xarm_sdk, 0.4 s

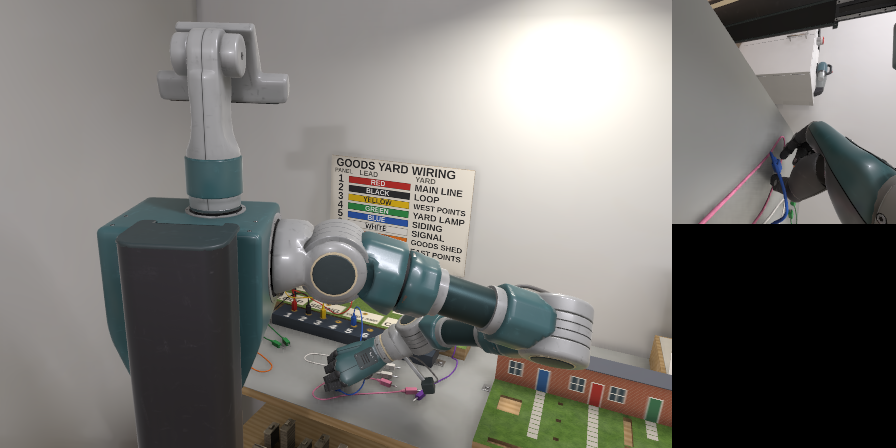R 339 -165 16, 53 47 -71, -66 75 0, 13, tips 15 27 125, 16 67 125, 6 44 74, -10 40 66, -21 39 60. Camera -616 -199 675, 95 4 -30, 5 -100 2
arm.set_servo_cartesian([338.7, -164.8, 16.2, -179.9, 45.0, -138.8])
arm.set_gripper_position(116)
arm.move_thumb(15.2, 27.4, 124.7)
arm.move_index(15.5, 67.2, 125.1)
arm.move_middle(6.2, 43.7, 74.3)
arm.move_ring(-9.8, 40.3, 65.9)
arm.move_little(-21.5, 38.7, 59.6)

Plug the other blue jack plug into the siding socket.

arm.set_servo_cartesian([338.8, -165.2, 13.9, -179.9, 45.0, -138.8])
arm.set_gripper_position(47)
arm.move_thumb(15.2, 33.4, 123.8)
arm.move_index(15.5, 63.2, 125.1)
arm.move_middle(6.4, 43.5, 74.1)
arm.move_ring(-9.9, 40.3, 65.6)
arm.move_little(-21.3, 38.6, 59.7)
